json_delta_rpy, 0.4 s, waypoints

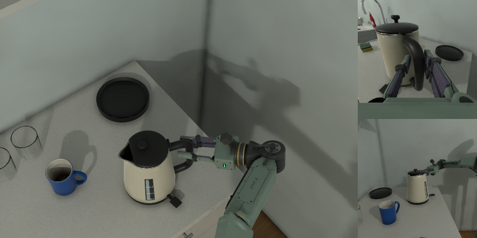R 770 94 149, 77 61 -21, 62 -78 0, 31. Camera 242 547 1306, 44 -36 -82, -61 -79 1

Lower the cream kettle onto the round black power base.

{"arm": {"position": {"x": -44.6, "y": 33.4, "z": -12.2}, "rotation": {"roll": 3.5, "pitch": -3.8, "yaw": 1.5}, "grip": 0.25}}
